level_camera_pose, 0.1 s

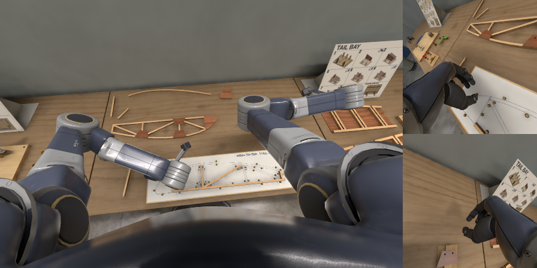R 476 564 419, 0 100 0, 33 0 94, 6, tips 15 32 124, 16 62 126, 6 44 75, -10 40 66, -21 39 60. L -163 630 144, 1 100 -1, 91 -1 -42, 21, tips 15 -29 125, 24 -64 125, 6 -65 125, -10 -40 66, -21 -39 59. Base. Head -6 63. Camera 717, 0 89 45, 100 0 0
R619641355500600500533500594006t500500500i500500500m500500500r500500500l500500500 L459658286501600499591499458021t500500500i500500500m500500500r500500500l500500500 B500500500 E500500

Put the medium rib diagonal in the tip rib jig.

Ri500499500 L447658286500600500595500468021m500501500l499500499
